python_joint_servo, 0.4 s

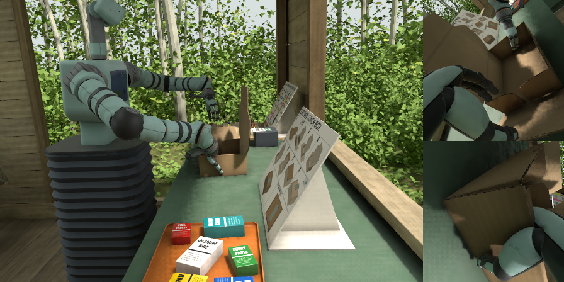R joints 50 53 -67 98 85 -40 -43, 484 -132 18, 44 -2 -90, -7 100 -5, 3, tips 12 25 103, 17 40 103, 4 41 104. L joints 37 72 -36 113 113 -57 -14, 437 212 155, 6 -15 -99, -42 89 -16, 50, tips 13 -8 104, 18 -71 105, 3 -71 105. Torso joints 310. Base. Camera 556 -1359 434, -8 97 -24, 100 7 -6
right.servo_j([0.878, 0.931, -1.166, 1.718, 1.475, -0.704, -0.750])
right.gripper.move(0.003)
right.move_thumb(0.012, 0.025, 0.103)
right.move_index(0.017, 0.040, 0.103)
right.move_middle(0.004, 0.041, 0.104)
left.servo_j([0.644, 1.257, -0.634, 1.975, 1.969, -1.003, -0.238])
left.gripper.move(0.050)
left.move_thumb(0.013, -0.008, 0.104)
left.move_index(0.018, -0.071, 0.105)
left.move_middle(0.003, -0.071, 0.105)
torso.move(0.310)
base.move(0.000, 0.000, 0.000)

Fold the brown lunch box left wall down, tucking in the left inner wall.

right.servo_j([0.874, 0.918, -1.172, 1.707, 1.441, -0.704, -0.729])
right.gripper.move(0.000)
right.move_thumb(0.018, 0.057, 0.087)
right.move_index(0.016, 0.021, 0.091)
right.move_middle(0.004, 0.029, 0.097)
left.servo_j([0.319, 1.357, -0.422, 1.936, 2.148, -0.847, -0.570])
